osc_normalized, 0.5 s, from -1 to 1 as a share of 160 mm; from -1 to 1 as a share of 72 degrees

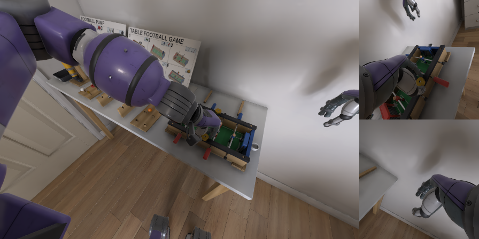R 541 -393 930, 0 0 -100, 96 -27 0, 34, tips 15 22 124, 23 72 126, 6 72 126, -10 40 66. L 414 -14 861, 0 1 -100, -64 77 1, 23, tips 15 -29 124, 24 -67 126, 5 -66 125, -10 -40 61. Base. Head 14 52. Camera 178 19 1237, 60 15 -78, 25 -97 0

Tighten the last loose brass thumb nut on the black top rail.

[0.000, 0.000, 0.000, 0.000, 0.000, 0.000, 0.28, 0.000, 0.000, 0.000, 0.000, 0.000, 0.000, 0.000, 0.000, 0.000, 0.000, 0.000, 0.000, -0.002, 0.001, 0.008, -0.002, -0.002, 0.818, 0.42, 0.000, 0.007, 0.000, 0.001, -0.014, 0.000, 0.006, -0.018, 0.008, 0.000, 0.000, 0.029, 0.000, 0.000, 0.000, 0.000, 0.000]
